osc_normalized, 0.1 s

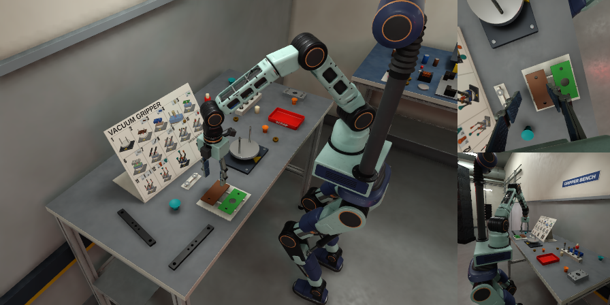R 385 415 932, 1 -2 -100, -100 6 -1, 65. Base. Camera -167 1172 1857, 41 -63 -65, -84 -54 0

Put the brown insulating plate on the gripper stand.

[-0.020, 0.031, -0.030, 0.003, 0.009, 0.028, 0.06, 0.000, 0.000, 0.000]
